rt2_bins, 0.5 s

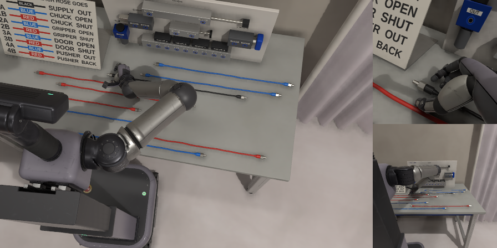R 474 -41 793, 8 57 -81, 100 -7 5, 26, tips 14 11 105, 13 63 105, 5 37 62, -8 34 56. Base. Camera -178 -425 2281, 30 4 -95, 9 -100 -2

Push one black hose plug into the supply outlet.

0 128 128 128 128 128 128 236 130 137 128 128 123 128 128 128 128 128 128 128 128 128 128
